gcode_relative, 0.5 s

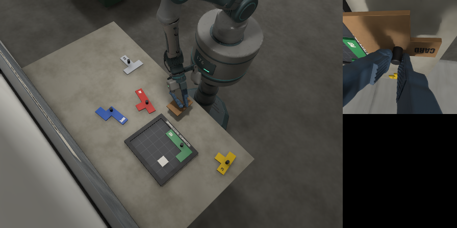R 390 102 81, 16 61 -78, -96 29 2, 14. Base. Camera 878 430 1103, -35 -29 -89, -74 67 7

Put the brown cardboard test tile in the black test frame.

G91 G1 X10.4 Y1.3 Z6.4 A0.0 B0.2 C-5.3 S0.6
